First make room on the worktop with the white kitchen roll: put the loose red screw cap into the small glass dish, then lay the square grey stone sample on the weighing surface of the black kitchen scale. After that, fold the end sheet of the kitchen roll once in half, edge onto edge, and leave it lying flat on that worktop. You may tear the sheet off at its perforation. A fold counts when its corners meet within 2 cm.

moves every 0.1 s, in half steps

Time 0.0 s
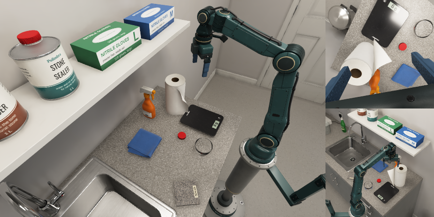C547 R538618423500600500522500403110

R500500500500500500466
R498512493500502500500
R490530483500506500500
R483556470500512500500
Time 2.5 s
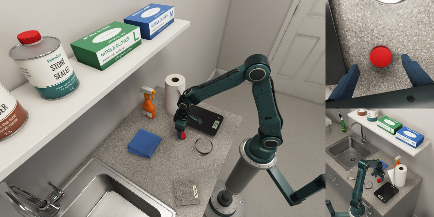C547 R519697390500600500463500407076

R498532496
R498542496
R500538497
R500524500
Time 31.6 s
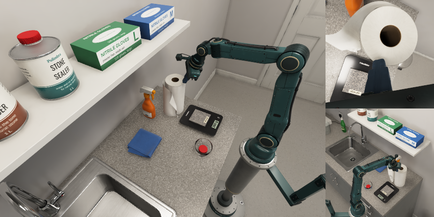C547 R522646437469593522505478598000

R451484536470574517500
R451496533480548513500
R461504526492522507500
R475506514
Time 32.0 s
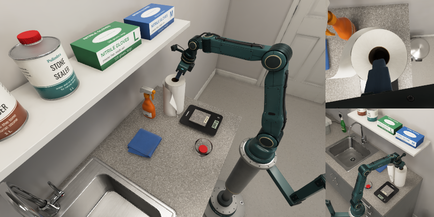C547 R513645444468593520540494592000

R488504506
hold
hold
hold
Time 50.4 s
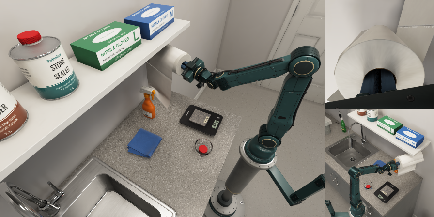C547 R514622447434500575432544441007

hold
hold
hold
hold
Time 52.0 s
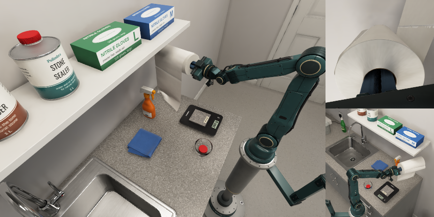C547 R526628453435511575436544437007

hold
hold
hold
hold
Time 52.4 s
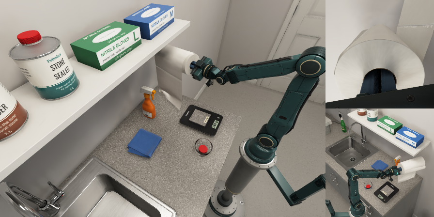C547 R526628453435511575436544437007

hold
hold
hold
hold
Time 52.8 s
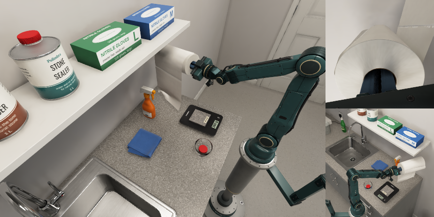C547 R526628453435511575436544437007

hold
hold
hold
hold
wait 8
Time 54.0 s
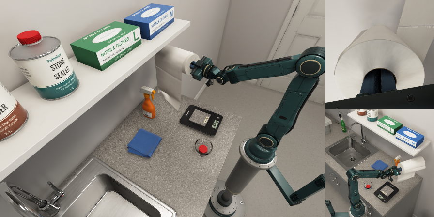C547 R526628453435511575436544437007

hold
hold
hold
hold
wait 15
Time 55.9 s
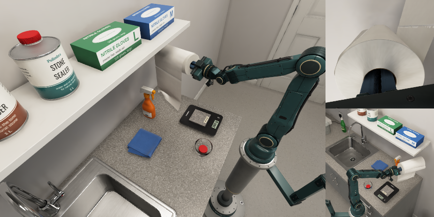C547 R526628453435511575436544437007

hold
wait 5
R496510495
R492520491
R484522485
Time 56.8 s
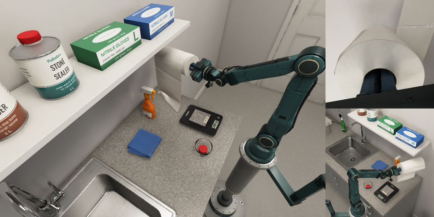C547 R525630452435511575436544437007

R479514482
R473506475
R469504472
R465502469
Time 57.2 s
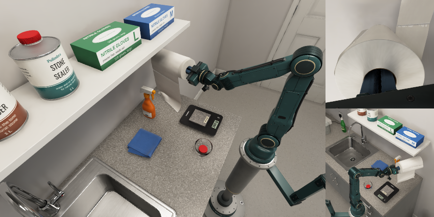C547 R519632448435511575436544438007

R464502468
R465502469
R469506472
R472510474
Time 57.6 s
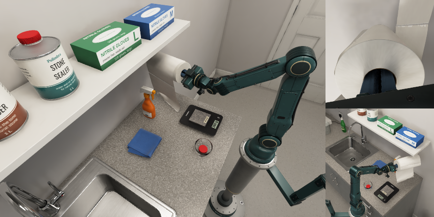C547 R513633442435511575436544438007

R475514477
R477520481
R479524482
R482528484
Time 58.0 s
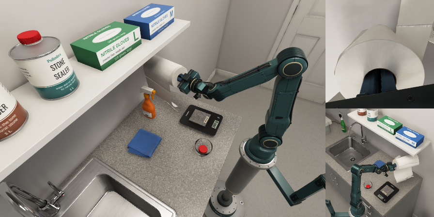C547 R508637439435511575436544438007

R483530483
R484534485
R485536486
R487538490
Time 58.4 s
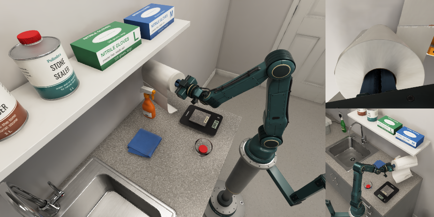C547 R505643436435511575436544438007

R490536490
R494532495
R495526496
R498524499
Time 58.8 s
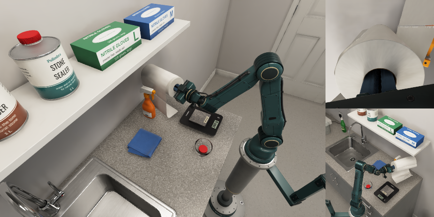C547 R504649435435511575436544437007

R498522499
R500514500
R500506500
hold
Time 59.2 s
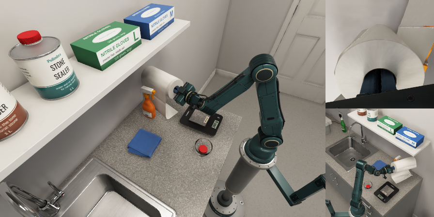C547 R504652435435511575436544437007

hold
hold
hold
hold
hold
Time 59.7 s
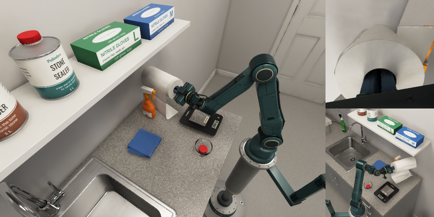C547 R504652435435511575436544437007

hold
hold
hold
hold
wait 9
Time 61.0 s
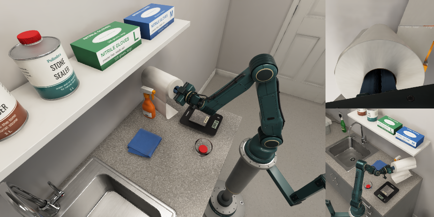C547 R504652435435511575436544437007

hold
R507508508503500500500
R515518516504500498500
R523524522506500495500
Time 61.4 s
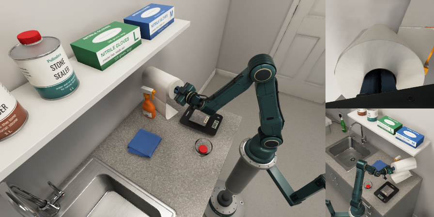C547 R505654436435511575436545438007

R527524525509500492500
R530524530512498487500
R533526532517498483500
R538526536521498478500
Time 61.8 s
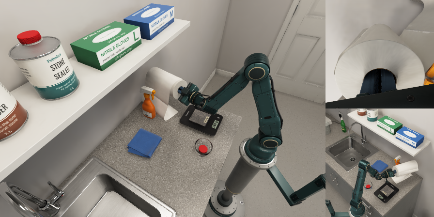C547 R511658441435511575441555441007

R540528537523496475500
R540526540526496472500
R538524536527496470500
R532522531528496469500
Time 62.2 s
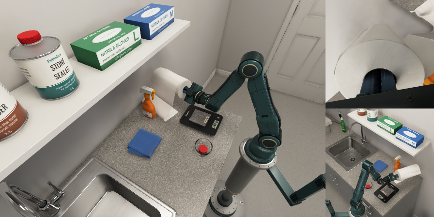C547 R518664448435511575454573449007

R529520529530496470500
R525518526530496470500
R523518522531496468500
R520514520531496465500
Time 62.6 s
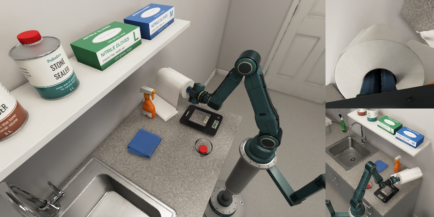C547 R524668452435510575473589464007

R517512517529496467500
R510506513521498478500
hold
hold
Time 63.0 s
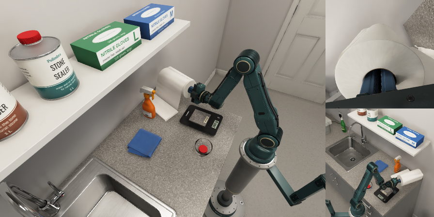C547 R526670455435511575489597477007

hold
hold
hold
hold
hold
